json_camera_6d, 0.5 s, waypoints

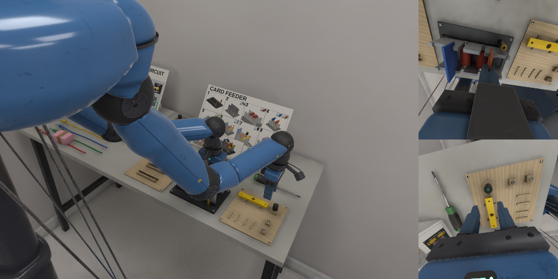R 223 192 1087, -5 82 57, -50 47 -72, 40. L 5 144 1117, -6 82 57, 86 33 -39, 3. Base. Camera 855, 5 -82 -57
{"right": {"position": [0.223, 0.192, 1.087], "rotation": [0.862, 0.326, -0.388, -0.504, 0.470, -0.725], "gripper": 0.040}, "left": {"position": [0.005, 0.144, 1.117], "rotation": [0.506, -0.465, 0.726, 0.861, 0.327, -0.390], "gripper": 0.003}, "base": [0.000, 0.000, 0.000]}

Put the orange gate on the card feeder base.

{"right": {"position": [0.224, 0.192, 1.087], "rotation": [0.862, 0.326, -0.388, -0.504, 0.469, -0.725], "gripper": 0.040}, "left": {"position": [0.006, 0.145, 1.118], "rotation": [0.506, -0.465, 0.727, 0.861, 0.327, -0.390], "gripper": 0.026}, "base": [0.000, 0.000, 0.000]}
